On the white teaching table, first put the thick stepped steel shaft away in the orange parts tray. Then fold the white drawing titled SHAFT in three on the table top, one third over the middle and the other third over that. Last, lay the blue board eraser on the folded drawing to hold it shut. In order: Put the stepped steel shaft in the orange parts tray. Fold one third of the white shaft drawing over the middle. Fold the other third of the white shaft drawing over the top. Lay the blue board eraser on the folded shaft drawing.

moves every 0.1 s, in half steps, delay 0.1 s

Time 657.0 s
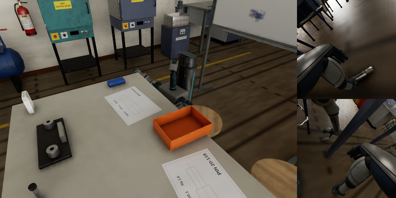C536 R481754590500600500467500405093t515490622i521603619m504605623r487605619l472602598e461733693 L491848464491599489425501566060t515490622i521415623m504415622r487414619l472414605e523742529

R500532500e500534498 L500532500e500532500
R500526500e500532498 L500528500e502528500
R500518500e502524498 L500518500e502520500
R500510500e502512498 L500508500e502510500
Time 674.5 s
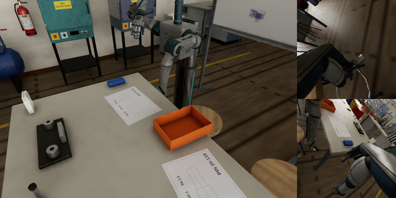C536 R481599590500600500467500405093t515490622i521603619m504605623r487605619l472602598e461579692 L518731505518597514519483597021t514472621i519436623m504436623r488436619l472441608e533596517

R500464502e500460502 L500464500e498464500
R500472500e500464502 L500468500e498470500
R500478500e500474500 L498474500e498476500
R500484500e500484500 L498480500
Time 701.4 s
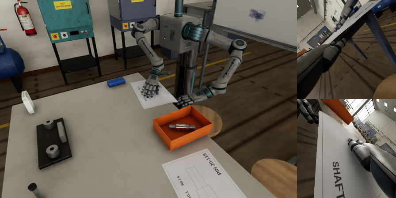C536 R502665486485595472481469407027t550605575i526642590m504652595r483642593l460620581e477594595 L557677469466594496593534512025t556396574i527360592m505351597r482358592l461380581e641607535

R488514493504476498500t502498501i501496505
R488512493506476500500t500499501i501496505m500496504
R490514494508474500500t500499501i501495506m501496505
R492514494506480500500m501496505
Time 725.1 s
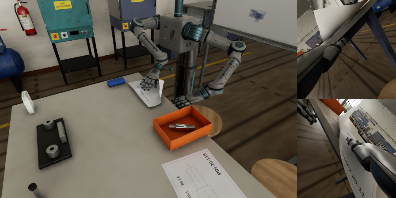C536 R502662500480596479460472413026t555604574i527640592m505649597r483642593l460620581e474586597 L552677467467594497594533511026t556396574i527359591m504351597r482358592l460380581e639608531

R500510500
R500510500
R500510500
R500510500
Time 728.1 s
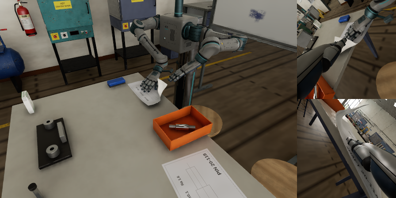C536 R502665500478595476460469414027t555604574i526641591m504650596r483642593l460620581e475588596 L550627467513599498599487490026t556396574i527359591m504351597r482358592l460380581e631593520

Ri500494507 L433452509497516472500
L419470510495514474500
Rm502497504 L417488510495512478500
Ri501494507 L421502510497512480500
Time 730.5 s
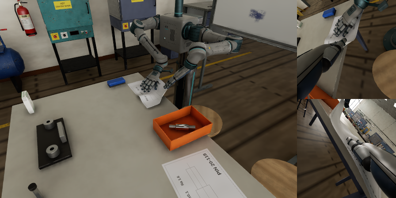C536 R502665500478595476460469414026t555604574i526640592m504650597r483642593l460620581e475588596 L546638464526596493593473475026t556396574i527359591m504351597r482358592l460380581e621592511

L527542489505500516500
L525544489505500516500
L520542491505500516500
L516540493503500514500
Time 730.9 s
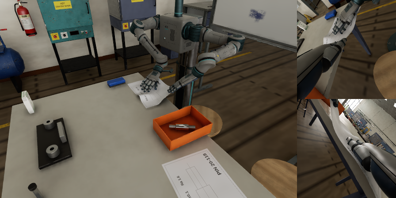C536 R502665500478595476460469414026t555604574i527640592m504650597r483642593l460620581e475588596 L551647463514599497595486474026t556396574i527359591m504351597r482358592l460380581e626593515

Ri501492509 L512538495503500512500
L510536497503500510500
L506534496503500510500
L504534496503500510500
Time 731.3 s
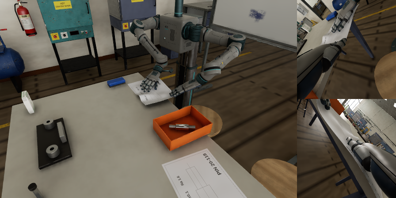C536 R502665500478595476460469414026t555604574i527640592m505650597r483642593l460620581e475588596 L554655462505600499596495473026t556396574i527359591m504351597r482358592l460380581e629593517

Rm500498503 L504528496502500508500
L502516496
hold
Rm500498502
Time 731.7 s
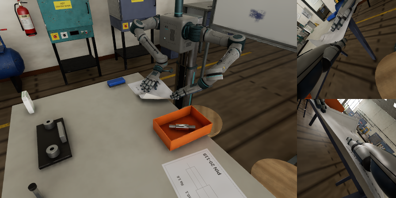C536 R502665500478595476460469414026t555604574i527640592m504650597r483642593l460620581e475588596 L555659462500600500596500473026t556396574i527359591m504350597r483358592l460380581e629594517

Rm500499501
Rm500499500
Ri501492508
Ri501491508m500498501 L506494502502496504500
L516482507504488508500e527492523
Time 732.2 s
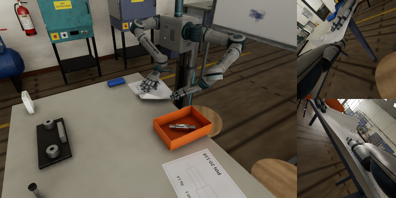C536 R502665500478595476460469414026t555604574i527640592m504649597r483642593l460620581e475588596 L555659462500600500596500473026t556396574i527359591m504350597r483358592l460380581e629594517

Rm500498503 L527482515503482512500e540492540
Rm500499502 L535496524501478516500e549496553
Ri500491510m500498503 L539510530501476520500e549498561
Ri500490510m500498502 L538520532503478522500
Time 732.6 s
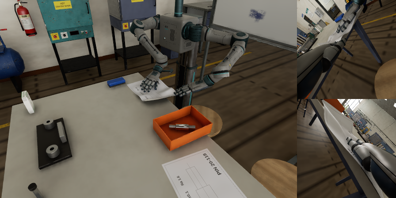C536 R502665500478595476460469414026t555604574i527640592m505650597r483642593l460620581e475588596 L561657466489599500599511488026t556396574i527359591m504350597r483358592l460380581e636593526

Ri500491510 L538526534503478522500
L536528534503478520500
Ri501492509m500499502 L525522525501484516500
L511512511
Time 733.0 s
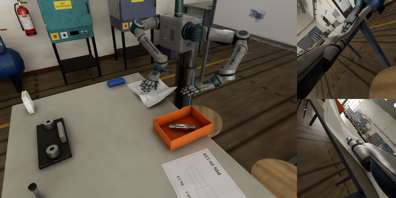C536 R502665500479595476460469414026t555604574i526640592m505649597r483642593l460620581e475588596 L568662474474597499596526504026t556396574i527359591m504350597r483358592l460380581e646594540

hold
hold
Rm499499502
hold
hold
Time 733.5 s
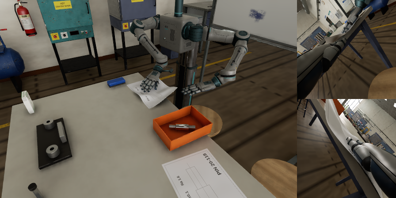C536 R502665500478595476460469414026t555604574i527640592m505650597r483642593l460620581e475588596 L569662475472596498596528505026t556396574i527359591m504350597r483358592l460380581e647596543

Rm499499500 L482506503502494502500
Rm499499501 L459512510502486506500
L445514509500482508500
Rm500499500 L446512503498484508500
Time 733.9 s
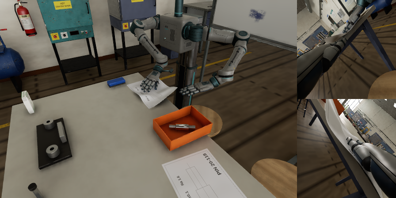C536 R502665500478595476460469414026t555604574i526640592m504650597r483642593l460620581e475588596 L565664476470595498595530511026t556396574i527359591m504350597r483358592l460380581e647596543

Rm500499501 L448508491500490506500
L451504480
L453502474
Rm500499501 L453502472
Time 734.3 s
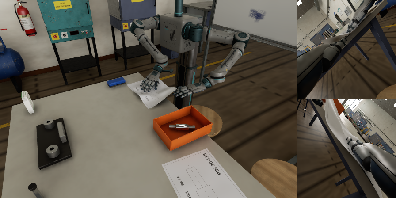C536 R502665500478595476460469414026t555604574i527640592m504650597r483642593l460620581e475588596 L553665474467594495592534518026t556396574i527359591m504350597r483358592l460380581e644597538

L455502472
L455502472
L455500472
L457500470
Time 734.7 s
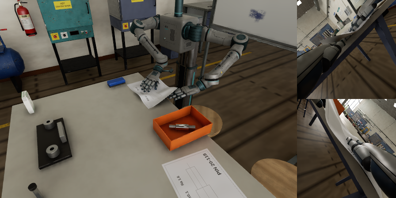C536 R502665500478595476460469414026t555604574i527640592m504649597r483642593l460620581e475588596 L543665468467594495592534518026t556396574i527359591m504350597r483358592l460380581e638597528

L469502478
hold
hold
Ri502491509
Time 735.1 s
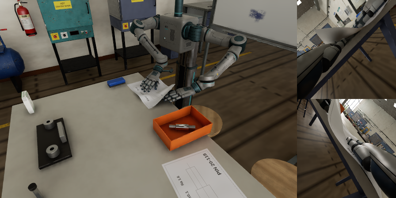C536 R502665500478595476460469414026t555604574i527640592m504649597r483642593l460620581e475588596 L537665464467594495592534518026t556396574i527359591m504350597r483358592l460380581e634597523

Rm501500501
hold
hold
L494502494
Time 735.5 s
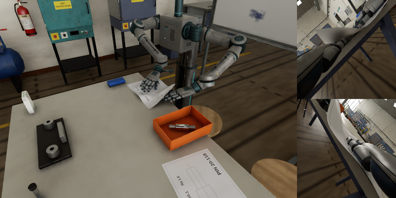C536 R502665500479595476460469414026t555604574i527640592m505650597r483642593l460620581e475588596 L537665464467594494592534518026t556396574i527359591m504350597r483358592l460380581e634597523

Ri501491510 L485502485500502500500
L477502479
Rm500499500 L477502477498502500500
Rm500499500 L479502477
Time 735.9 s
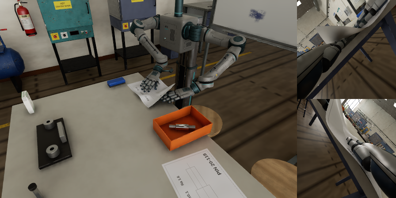C536 R502665500479595476460469414026t555604574i527640592m505650597r483642593l460620581e475588596 L534665462467594495593534517026t556396574i527359591m504350597r483358592l460380581e631597520

Rm500500499 L477502479
L483502483
L492502492500500500500
hold
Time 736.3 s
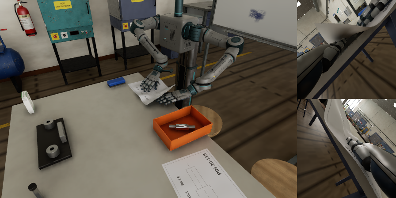C536 R502665500479595476460469414026t555604574i527640592m505650596r483642593l460620581e475588596 L530665458467594494593534516026t556396574i527359591m504350597r483358592l460380581e627597516

Ri500491509m500500501
hold
hold
Ri501490509
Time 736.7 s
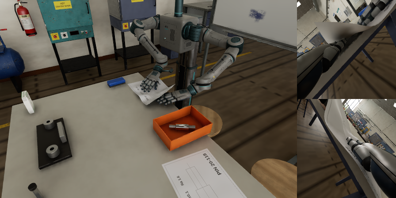C536 R502665500479595476460469414026t555604574i527640592m505650597r483642593l460620581e475588596 L530665457466594494593534516026t556396574i527359591m504350597r483358592l460380581e627597516

Rm500500499
Rm500501499
Rm499500500
Ri500490511m500499501
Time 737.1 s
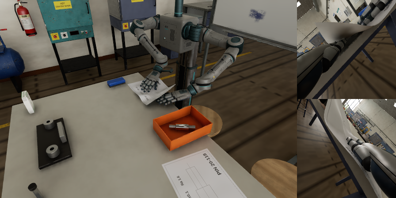C536 R502665500479595476460469414026t555604574i527640592m505650596r483642593l460620581e475588596 L530666457466594494593534516026t556396574i527359591m504350597r483358592l460380581e627597516

Rm500499501
hold
hold
R500494502
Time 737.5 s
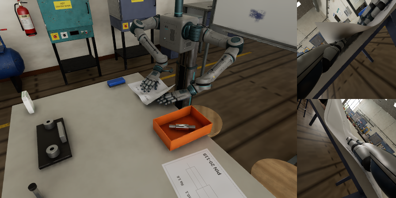C536 R502665500479595476460469414026t555604574i527640592m504650597r483642593l460620581e475588596 L530665457466594494593534516026t556396574i527359591m504350597r483358592l460380581e627597516

R500480500
R505476488
R509478474i501497503
R516486465i500503497
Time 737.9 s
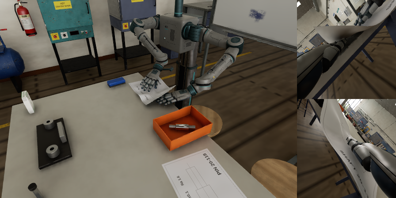C536 R502661499479595478460471413022t555604574i527632601m504650597r483642593l460620581e475585596 L530666457467594494593534516026t556396574i527359591m504350597r483358592l460380581e627597516

R518494459i500507493
R514508467500502500500i499507492
R507518480i500506494
R502516492
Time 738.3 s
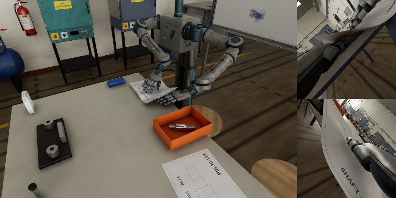C536 R506660491479595479459472413024t555604574i527637596m504650597r483642593l460620581e482588592 L530666457467594494593534516026t556396574i527359591m504350597r483358592l460380581e627597516

hold
hold
Ri500501499
hold
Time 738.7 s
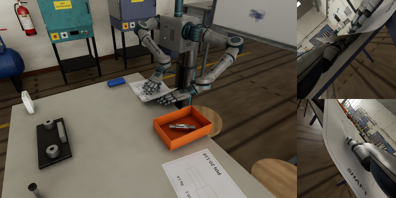C536 R506662490479595479459472413026t555604574i527641592m504650597r483642593l460620581e483589591 L530666457467594494593534516026t556396574i527359591m504350597r483358592l460380581e627597516

hold
R500504500 L497502490500514502500
R500506500 L493502480500526504500
R500510500 L491502474498530504500
R500510500 L491502474498530504500
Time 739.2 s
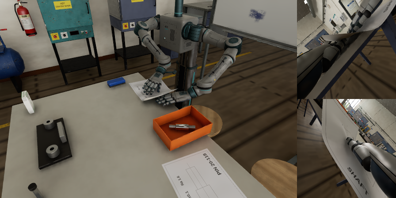C536 R506663490479595478459471413026t555604574i527641591m504650597r483642593l460620581e483590591 L529666455464593498593536504026t556396574i527359591m504350597r483358592l460380581e623597513

R500510500 L491500476498530504500
R500508500 L493502478500526504500
R500510500 L495502486500516502500
R500512500
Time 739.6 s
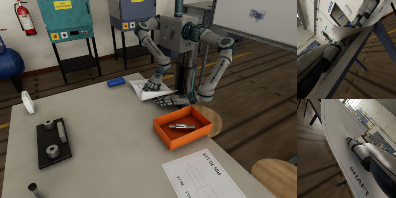C536 R506664490479595478459471413027t555605573i527642590m504650596r483642593l460620581e483591591 L527666450462592505591539484026t556396574i527359591m504350597r482358592l460380581e610595505

R500510502i500499501 L500500498500500500500
Ri500498502m500498503
Rt501499501i500497503
Rt501499502i499496504m500497504
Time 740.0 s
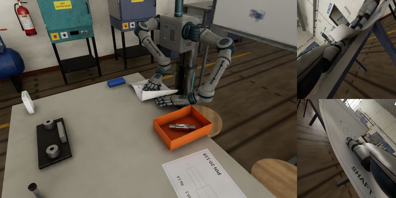C536 R506665490479595477459470414028t555605573i527642589m504652595r483642593l460620581e483591591 L527666450462592505591539483026t556396574i527359591m504350597r483358592l460380581e608595504

Ri499496505m500497503
Ri499496505m500496504
Rt502498502
Rt501499502i500496505m501496504
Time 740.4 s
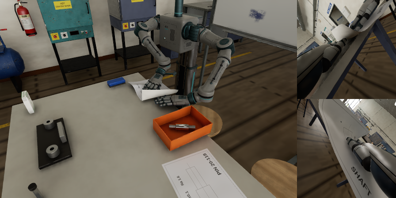C536 R506665490479595477459470414027t555604574i527641590m504651595r483642593l460620581e483591591 L527666450462592505591538483026t556396574i527359591m504350597r483358592l460380581e608595504

Ri500495505m501496505
Rt502499501i500495506
hold
hold
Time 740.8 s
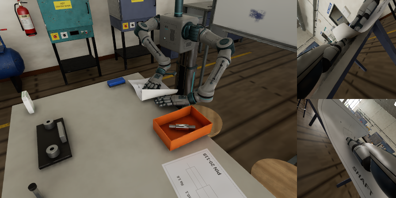C536 R506665490479595477459470414027t556604575i527641591m504650596r483642593l460620581e483591591 L527666450462592505591538483026t556396574i527359591m504350597r483358592l460380581e608595504

Rm500496505
Rt500499501i499495506
hold
Rt500499500
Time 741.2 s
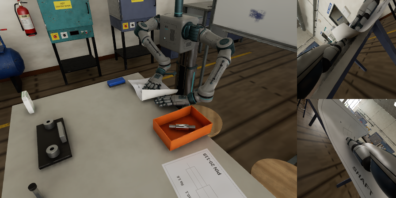C536 R506665490478595476459469414027t556604575i527641592m504650596r483642593l460620581e483591591 L527666450462592505591539483026t556396574i527359591m504350597r483358592l460380581e608595504

hold
hold
Rt500501500m501496505 L501484510500496502500
R500512500t499501500 L503466520500494502500
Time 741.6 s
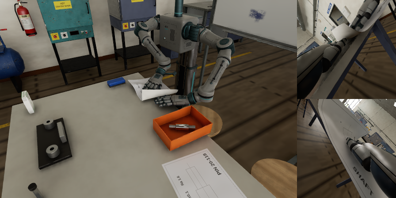C536 R506665490478595476459469414028t556603575i527641592m504650596r483642593l460620581e483591591 L527665450462592505591539484026t556396574i527359591m504350597r483358592l460380581e608595504

Rt500501500 L499462526498494502500
R500512502i499495506m501495505 L491470530498496504500
L484482533
R500512500t500499501i499494507m501495505 L480490537500500502500
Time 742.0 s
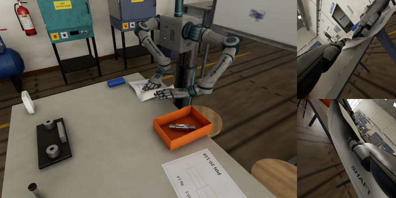C536 R506665490478595476460469414026t555605573i527641591m504650597r483642593l460620581e483591591 L526658456459591502591540487026t554396574i527359591m504350597r483358592l460380581e618595509

L478500539498500500500
Rt501498503 L480510535494500496500t504502501
Rt502498503i500494507 L489522521492502492500
Rt503497503m501497504 L496528508491502488500
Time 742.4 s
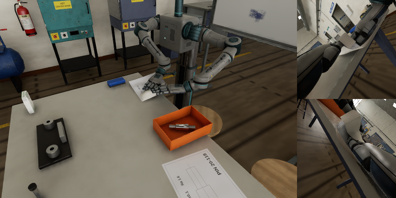C536 R506665490479594475460468414024t554606573i526640592m504649598r483642593l460620581e483591591 L522657464460592500591539487024t551394573i527359591m504350597r483358592l460380581e622596512

Rt503497503i500494506 L500524502493502490500t506503502
Rt503497503
Rt504496503m501497503 Li501503503
Rt504496503m501497503 L500512498t506503502i501503504
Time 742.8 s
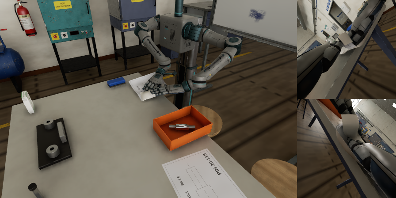C536 R506665490479594475459468414025t554605574i526639593m505649598r483642593l460620581e483591591 L522659464464593497592536486026t551394574i526357589m504350597r483358592l460380581e622596512

Rt504496503 Lt507504501i501505505m501500500
Rm500498503
Rt503498503i501496505 Lt508504500i500504504
Rt504497503m500498502 Lt501500500i501503503
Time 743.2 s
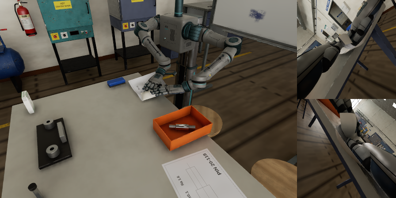C536 R506665490479594475459468414026t555603574i527639593m505649598r483642593l460620581e483591591 L522660464464593497592535485027t556397575i527360592m504350596r483358592l460380581e622596512

Rm500498502 Lt507503499i501502503
Ri500496504 Lt504501499m501501501
Lt504502499
hold
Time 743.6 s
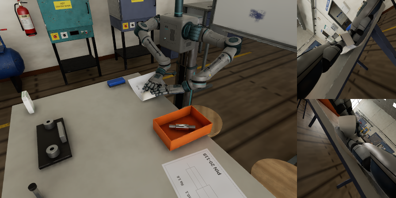C536 R506665490479594475459468414026t555604574i527640593m505649598r483642593l460620581e483591591 L522660464464593497593535485027t558398575i528360592m504350596r483358592l460380581e622596512

Rm499499502 Lt502501499
Rt504497502 Lt502500499i499502503
Ri499497504 Lt501500499
Rm499499501 Lm501501501
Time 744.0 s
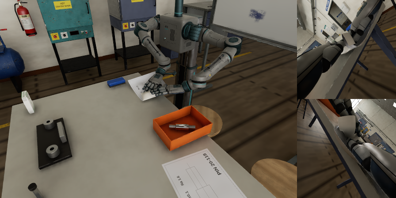C536 R506665490479595475459468414026t555604574i527640593m505650597r483642593l460620581e483591591 L522660464464593497592535485027t558397574i527360592m504350597r483358592l460380581e622596512

R500514500508500500500t503497502m499500500 Lt501500500
Rt501498502 Lt500499500i499502502
Rt499499503
Rt498500503m499499500
